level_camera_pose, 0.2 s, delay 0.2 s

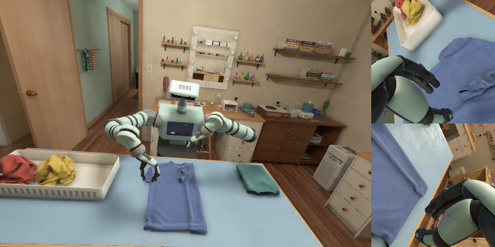R -99 515 549, -2 96 -28, 100 2 -2, 25, tips 13 21 104, 18 58 105, 4 59 105. L 110 498 773, 11 99 1, 98 -11 17, 35, tips 12 -16 104, 18 -63 105, 3 -63 105. Base. Camera 1514, 5 41 91, 99 -11 0
R475629387498596472600502498025t500500500i500500500m500500500 L528625443511599501598489517035t500500500i500500500m500500500 B500500500

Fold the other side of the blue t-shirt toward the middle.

R476637382500594467600500500026t500499500i500501500 L513634446507600501599493514035
